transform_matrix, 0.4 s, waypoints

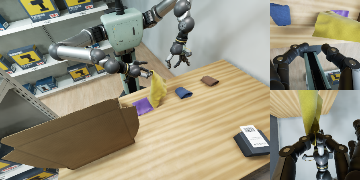R 580 -12 331, 0 84 -54, -100 0 0, 0, tips 0 -8 146, 23 78 145, 0 6 148, -23 78 145. L 568 156 310, 5 -23 -97, -1 -97 23, 24, tips 0 22 145, 23 -103 129, 0 -20 147, -23 -103 129. Base. Camera 1082 -229 805, -65 15 -74, 35 93 -12
right matrix: 0.000 -1.000 -0.004 0.580 -0.538 -0.003 0.843 -0.012 -0.843 0.003 -0.538 0.331; gripper: 0.000; thumb: 0.000 -0.008 0.146; index: 0.023 0.078 0.145; middle: 0.000 0.006 0.148; ring: -0.023 0.078 0.145
left matrix: 0.999 -0.015 0.046 0.568 -0.004 -0.972 -0.234 0.156 0.048 0.233 -0.971 0.310; gripper: 0.024; thumb: 0.000 0.022 0.145; index: 0.023 -0.103 0.129; middle: 0.000 -0.020 0.147; ring: -0.023 -0.103 0.129
base: 0.000 0.000 0.000

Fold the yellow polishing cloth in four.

right matrix: 0.003 -1.000 -0.002 0.579 -0.604 -0.003 0.797 -0.009 -0.797 -0.001 -0.604 0.345; thumb: 0.000 0.006 0.140; middle: 0.000 -0.013 0.138
left matrix: 0.983 0.162 -0.085 0.565 0.143 -0.969 -0.202 0.169 -0.115 0.186 -0.976 0.312; gripper: 0.033; thumb: 0.000 0.025 0.145; middle: 0.000 -0.024 0.147
